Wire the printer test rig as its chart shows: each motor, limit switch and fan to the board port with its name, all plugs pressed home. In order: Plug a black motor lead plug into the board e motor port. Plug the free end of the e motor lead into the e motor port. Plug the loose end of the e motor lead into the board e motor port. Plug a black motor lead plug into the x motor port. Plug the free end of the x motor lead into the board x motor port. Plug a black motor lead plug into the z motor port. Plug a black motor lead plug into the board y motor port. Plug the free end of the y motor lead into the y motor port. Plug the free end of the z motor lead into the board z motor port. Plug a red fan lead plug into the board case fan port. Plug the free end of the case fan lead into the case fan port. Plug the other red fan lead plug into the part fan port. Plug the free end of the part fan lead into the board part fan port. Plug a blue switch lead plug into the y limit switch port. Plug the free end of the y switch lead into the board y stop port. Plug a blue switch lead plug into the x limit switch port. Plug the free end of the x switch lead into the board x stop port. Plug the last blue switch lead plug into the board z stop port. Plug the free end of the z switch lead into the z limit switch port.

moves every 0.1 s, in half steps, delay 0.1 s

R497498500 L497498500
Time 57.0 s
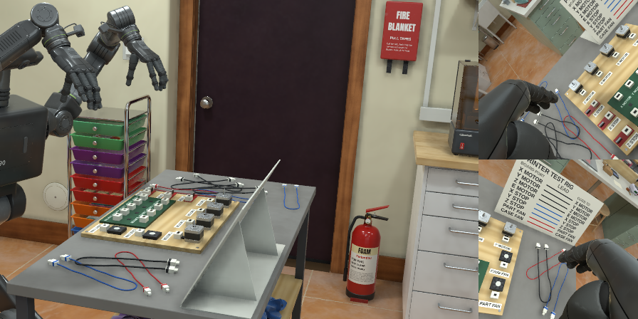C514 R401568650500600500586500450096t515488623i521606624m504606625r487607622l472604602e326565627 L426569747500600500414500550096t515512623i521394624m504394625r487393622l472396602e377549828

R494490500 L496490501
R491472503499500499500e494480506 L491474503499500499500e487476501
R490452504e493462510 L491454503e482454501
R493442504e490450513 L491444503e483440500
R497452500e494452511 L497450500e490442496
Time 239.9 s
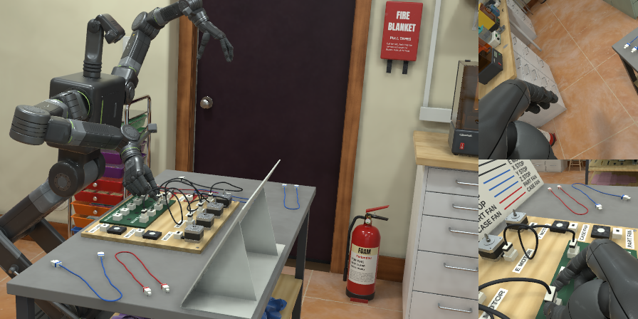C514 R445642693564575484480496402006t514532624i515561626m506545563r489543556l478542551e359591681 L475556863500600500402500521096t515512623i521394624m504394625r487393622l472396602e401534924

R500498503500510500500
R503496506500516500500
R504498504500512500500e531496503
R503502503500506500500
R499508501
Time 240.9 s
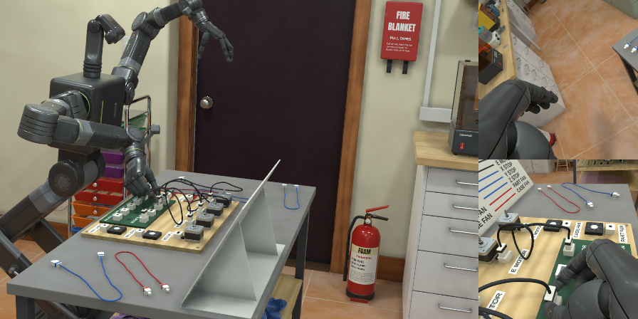C514 R446643693563575478472496404006t514532624i515561626m506545563r489543556l478542551e364591681 L475556863500600500402500521096t515512623i521394624m504394625r487393622l472396602e401534924

Rt502513496i502486496
R500502500501500499500t503522492i504478491m500500501r500500501l500500501
R500506500504500496500t504533486i506467484
R500510500507498496500t505539480i508461478
R500512500506498497500r500501500l501500500
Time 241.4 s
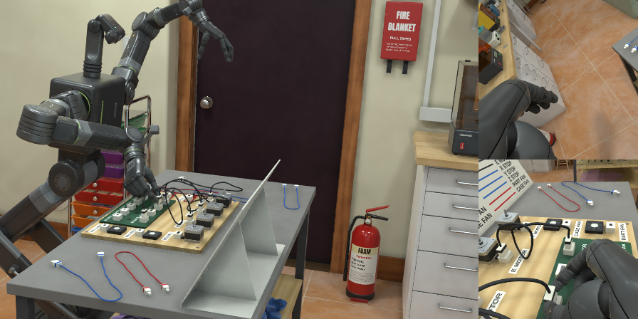C514 R446643693564574480472498404005t515533624i516560626m507545563r490542557l478542552e363591681 L475556863500600500402500521096t515512623i521394624m504394625r487393622l472396602e401534924

R500516500r500501499
R500520500m500500499
R501520499
hold
R501510499
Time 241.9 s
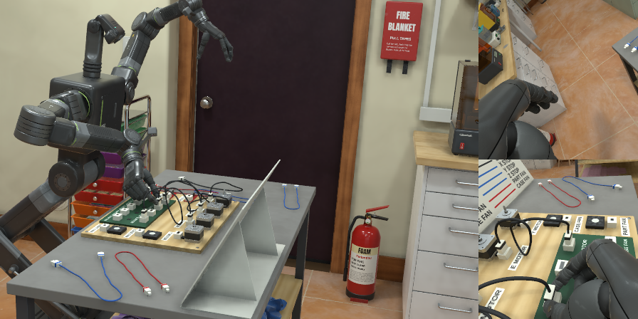C514 R445645693566573481473499404004t516534624i516561626m507545563r490543556l478542551e362592681 L475556864500600500402500521096t515512623i521394624m504394625r487393622l472396602e401534924

R501506499
R501502499
R501500499
R501498499
hold
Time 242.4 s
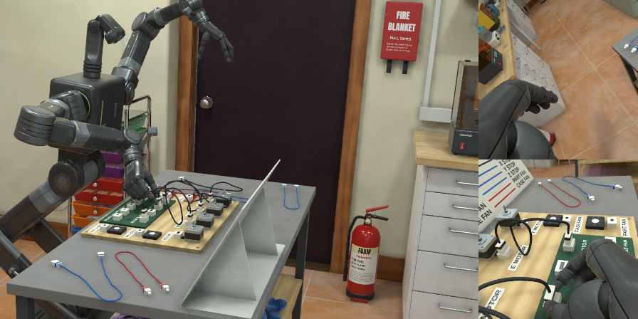C514 R445645693565574481473500404004t515533624i516560626m507545562r490543556l478542551e362592681 L475556863500600500402500521096t515512623i521394624m504394625r487393622l472396602e401534924

hold
R501498501t502520493i503479492
R501496501t501500500i501500500
Rt500499500i500501500
R499494501t501499500i501501500
R491480506t501499500i500501500
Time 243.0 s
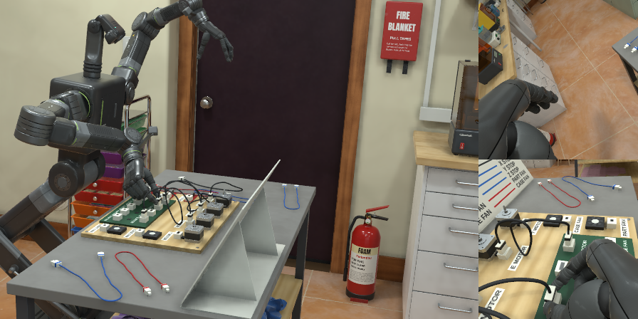C514 R445644693565574481473500404007t515532624i516562626m507545562r490543556l478542551e362592681 L475556863500600500402500521096t515512623i521394624m504394625r487393622l472396602e401534924

R483460511t501498499i500502499
R470428518t500492500i499507499m500499504r500498503l500498502
R463402522500500503500t500493500r500499503l500499503
R470392521498492518500i499505500m500500506r500498506l501498505
R484396515495482538500t500499500i500501500m500500506l500499504
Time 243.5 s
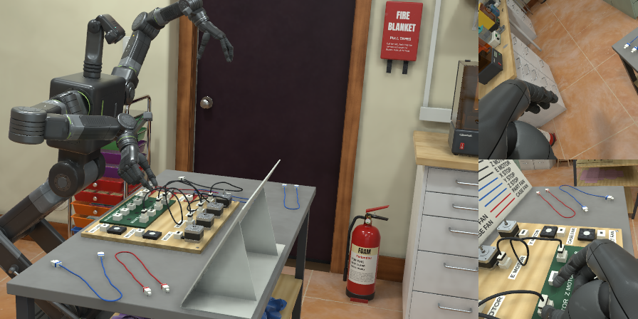C514 R440631696565574482473500404016t515525624i515568625m507544565r490542558l478541553e356592681 L475556863500600500402500521096t515512623i521394624m504394625r487393622l472396602e401534924

R503410509491468548500m500500506
R514422506488458548500m500500505r500500502l500500502
R524432502485450542500m500499503r500500502e513468504
R531440500484444535500m500500502r500500502l501500502
R542450501483440525500r500500502
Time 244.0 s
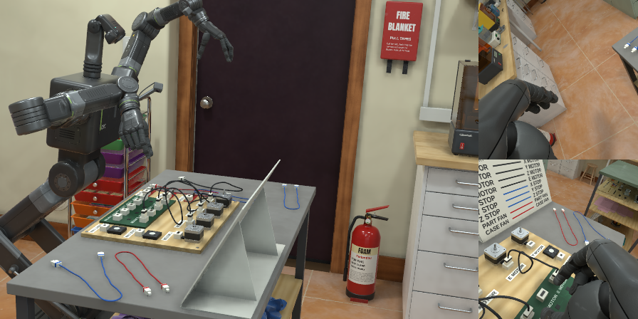C514 R439610699538592489504487401018t515524624i515570625m507544573r490541563l478540558e359584682 L475556863500600500402500521096t515512623i521394624m504394625r487393622l472396602e401534924

R552458502483436520500
R564464502481436512500
R572470503482438504500r500499501
R579474504480440497500
R578476505479444493500
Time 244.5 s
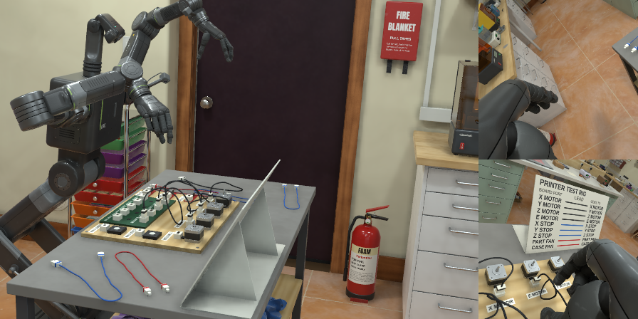C514 R452600699528596492556477421018t515524624i515570625m507544574r490541565l479539559e360582682 L475556863500600500402500521096t515512623i521394624m504394625r487393622l472396602e401533924

R564478505482456490500
R542482504486470488500
R521488502
R506494500499496496500
hold
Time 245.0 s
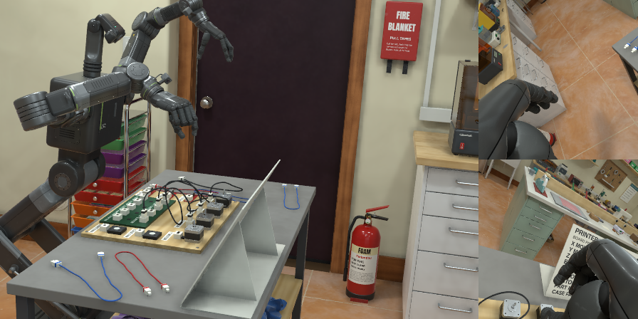C514 R466595700536593490577464447018t515524624i515570625m507544574r490540566l479539559e362582682 L475556863500600500402500521096t515512623i521394624m504394625r487393622l472396602e401533924

R499500501
hold
hold
B500500501
B500500510
B500500527
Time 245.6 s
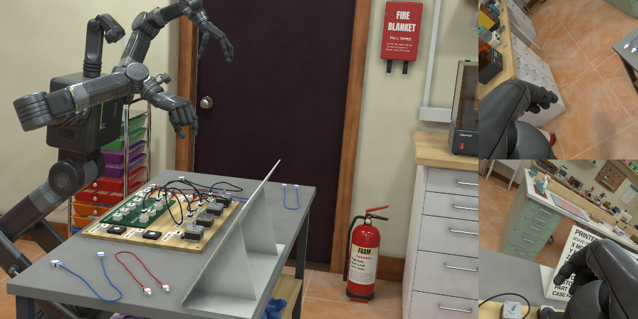C514 R466595700537592490577464447018t515524624i515570625m507544574r490540566l479539559e362582682 L475556863500600500402500521096t515512623i521394624m504394625r487393622l472396602e401533924

B499500546
B499500558
B499501561
B500501559
B500500547
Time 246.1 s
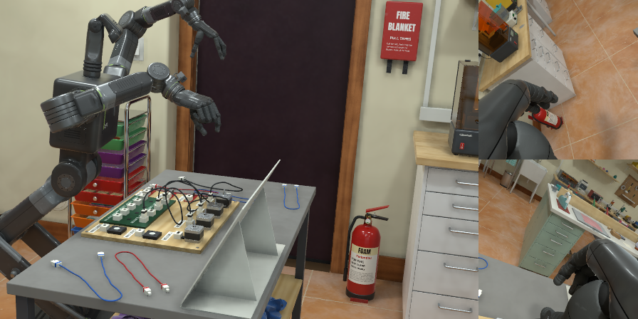C514 R484595718538592496584464460018t515524624i515570625m507544574r490540566l479539559e384582684 L467556881500600500400500505096t515512623i521394624m504394625r487393622l472396602e384533929

B500500530
hold
hold
hold
hold
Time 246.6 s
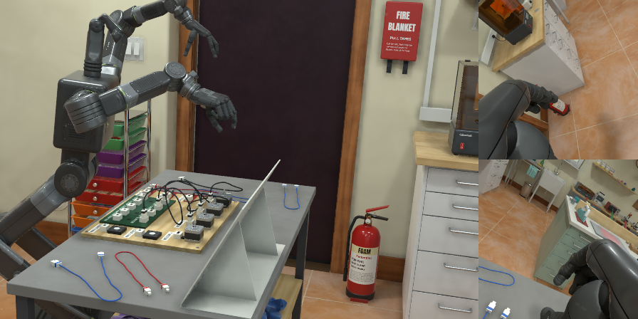C514 R493595730538592500587464468018t515524624i515570625m507544574r490540566l479539559e396582687 L460556891500600500400500496096t515512623i521394624m504394625r487393622l472396602e373533931

hold
R501506504504512501500
R501514507510526502500
R503530514515544504500
R503540517521558507500
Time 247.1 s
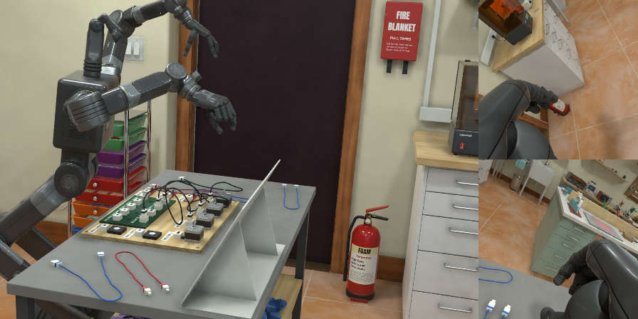C514 R493597730537593500583466456018t515524624i515570625m507544574r490540566l479539559e398581688 L460556890500600500400500496096t515512623i521394624m504394625r487393622l472396602e373533931

R504546518524566507500
R504546518524568507500
R504546518524570507500e573474546
R504544518522570509500e570476549
R503542517521570507500e568484553
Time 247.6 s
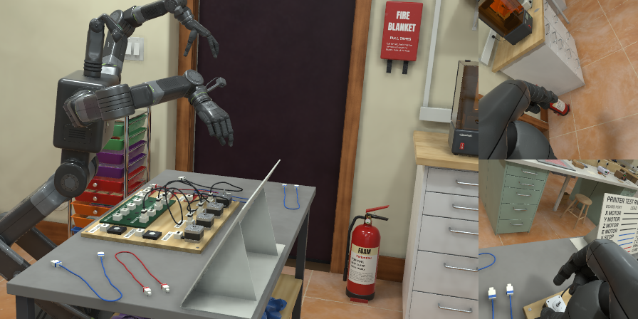C514 R494609735531595500545485412018t515524624i515570625m507544574r490540566l479539559e414575696 L461556891500600500400500496096t515512623i521394624m504394625r487393622l472396602e373533930

R501544518520570509500e559480552
R503540517520570509500e553464560
R503536517518572507500e546458562
R501536513517574506500e540460561
R501534513517572506500e539480554
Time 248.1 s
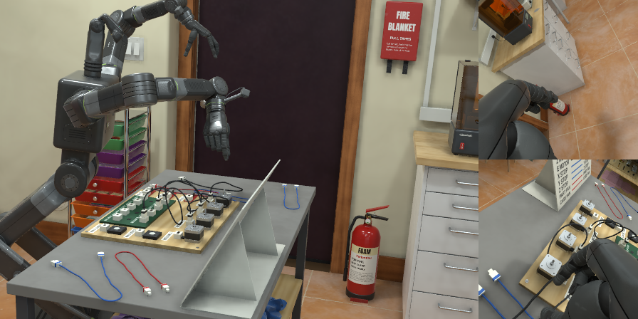C514 R494620739524597499485503401018t515524624i515570625m507544574r490540566l479539559e429568710 L461556891500600500400500496096t515512623i521394624m504394625r487393622l472396602e373533930

R501530513517574506500e537488553
R501530513515572507500e535510542
R501528510515574507500e536520537
R501528510514572509500
R501522507513572507500
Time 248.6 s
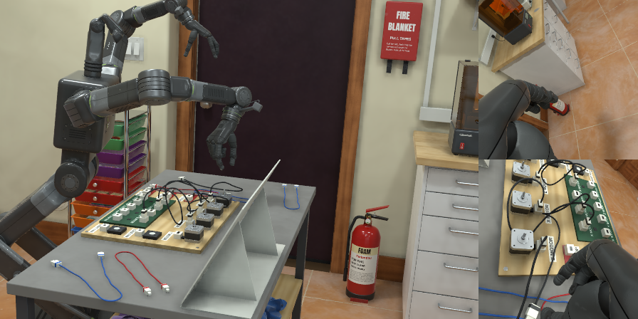C514 R495629742518598499428512432018t515524624i515570625m507544574r490540566l479539559e438567722 L461556891500600500400500496096t515512623i521394624m504394625r487393622l472396602e374534931

R500522508511572506500
R501520507510574504500
R501520507508574506500
R501520504508574506500
R500520503508574506500
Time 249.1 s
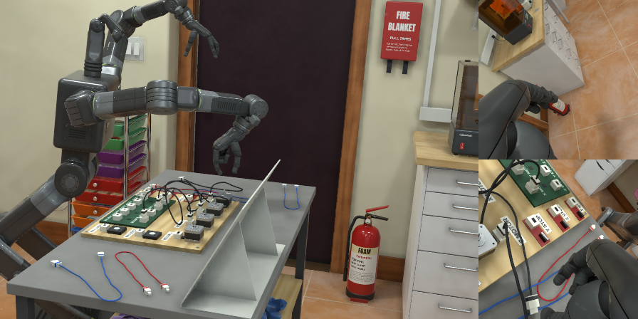C514 R495634744511599498401510491018t515524624i515570625m507544574r490540566l479539559e444575727 L461556891500600500400500496096t515512623i521394624m504394625r487393622l472396602e373533931

R500520503506574506500
R501522501506574506500
R501522501504566504500e493516482
R500522500503556503500
R499516501503540503500
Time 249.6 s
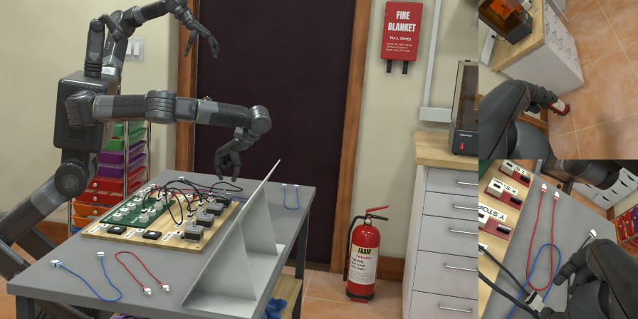C514 R496640745505600498412505546018t515524624i515570625m507544574r490540566l479539559e444582724 L461556891500600500400500496096t515512623i521394624m504394625r487393622l472396602e373533931

R497512500501526501500
R499506499500512500500
R499500499500504500500
R499498501
hold
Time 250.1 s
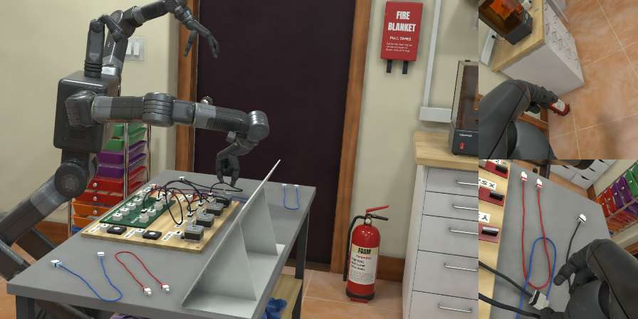C514 R496643745502600498423503564018t515524624i515570625m507544574r490540566l479539559e442583721 L461556891500600500400500496096t515512623i521394624m504394625r487393622l472396602e373534930

hold
hold
hold
R496496499
hold
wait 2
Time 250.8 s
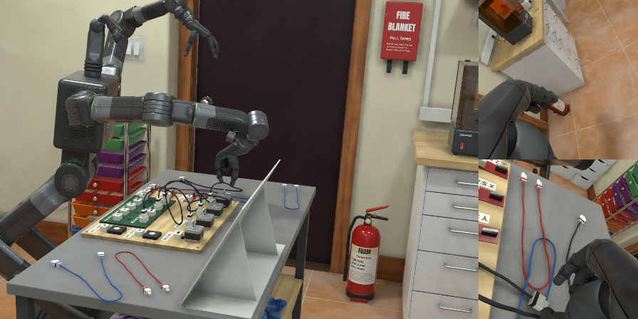C514 R496643745503600498423503564018t515524624i515570625m507544574r490540566l479539559e442583721 L461556891500600500400500496096t515512623i521394624m504394625r487393622l472396602e373534930

R499510499
R497524497
R494538497500502497500
R493540496
R494532497
R496520499
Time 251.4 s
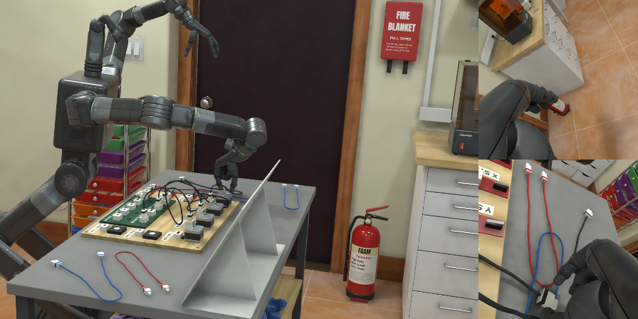C514 R495650744504600498424504565018t515524624i515570625m507544574r490540566l479539559e442586720 L461556891500600500400500496096t515512623i521394624m504394625r487393622l472396602e374534930

R497508500
hold
hold
Rt500502500i500498500
Rt500504500i500495500
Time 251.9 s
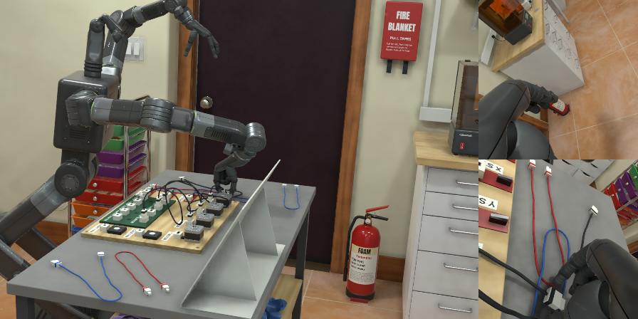C514 R495653744504600498424504565018t515524624i515570625m507544574r490540566l479539559e442587719 L461556891500600500400500496096t515512623i521394624m504394625r487393622l472396602e373534930

hold
Rt500504500i500495500
Rt500503500i500495500
Rt499503500i500495500
Rt499503500i500494499
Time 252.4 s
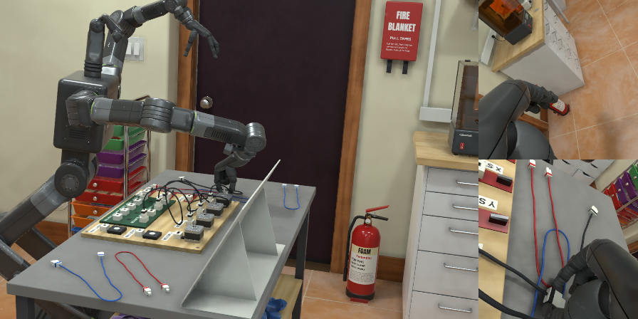C514 R495652744504600498424504565010t516529624i515565626m507544574r490540566l479539559e442587719 L461556891500600500400500496096t515512623i521394624m504394625r487393622l472396602e373534930

Rt500503500i501493499
Rt501500500i500497499
Rt501505499i501493499m500500499r500501498l500500499
Rt501506498i501493498m500500497r500500497l500500497
hold
